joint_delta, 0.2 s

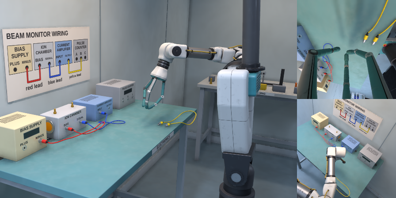R joints 123 84 -110 127 102 -73 -109, 502 -323 91, 20 32 -92, -87 49 -2, 17, tips 0 -31 199, 6 3 199, -6 3 200. Torso joints 281. Base. Camera -110 1046 525, 39 -88 -26, -91 -42 4

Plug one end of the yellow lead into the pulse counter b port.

R493544509506540455341499t500501500i499500500m501500500 B500500500
